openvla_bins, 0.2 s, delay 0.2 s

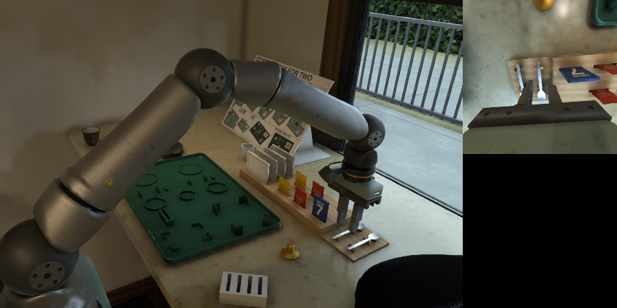R 267 156 900, -3 90 43, -54 -38 75, 26. Base. Camera 566, 3 -90 -43

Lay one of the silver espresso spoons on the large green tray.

129 136 132 128 128 128 61 128 128 128
